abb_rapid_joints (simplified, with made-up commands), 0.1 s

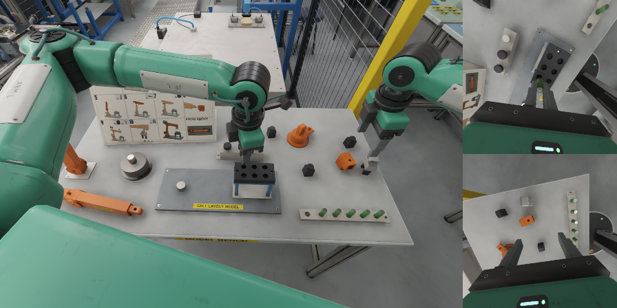R joints 89 41 -88 101 85 -96 134, 598 -212 193, 3 -10 -99, -97 -26 0, 76. L joints 90 34 -93 119 -91 87 -155, 470 90 172, 0 0 -100, -87 -50 0, 13. Torso joints 660. Base. Head 17 52. Camera 128 22 623, 59 18 -79, 29 -96 0
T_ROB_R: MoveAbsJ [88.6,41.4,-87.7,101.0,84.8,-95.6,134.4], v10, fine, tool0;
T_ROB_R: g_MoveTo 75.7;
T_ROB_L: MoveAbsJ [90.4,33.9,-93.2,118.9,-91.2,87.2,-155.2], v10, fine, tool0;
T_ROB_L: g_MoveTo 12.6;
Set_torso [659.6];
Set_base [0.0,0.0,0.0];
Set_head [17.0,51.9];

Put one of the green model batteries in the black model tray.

T_ROB_L: MoveAbsJ [89.8,34.1,-93.5,118.7,-91.9,86.8,-155.3], v50, fine, tool0;
T_ROB_L: g_MoveTo 0.0;
Set_head [16.9,51.9];
